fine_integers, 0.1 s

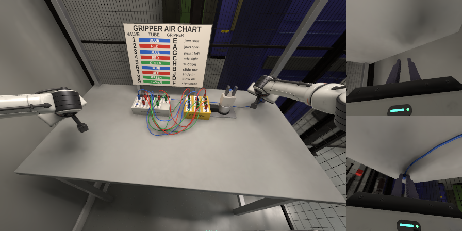R 704 -546 885, 44 -57 -69, 79 61 0, 13. L 532 466 966, 40 68 -61, -86 51 0, 25. Camera 150 -3 1357, 68 -2 -73, -3 -100 0
70386,-54642,88475,10448,21395,-4481,1256,53165,46583,96649,-11299,19957,5560,2455

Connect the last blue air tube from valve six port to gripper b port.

70469,-54651,91571,10398,21312,-4248,47,53141,46610,96665,-11303,19953,5556,2455
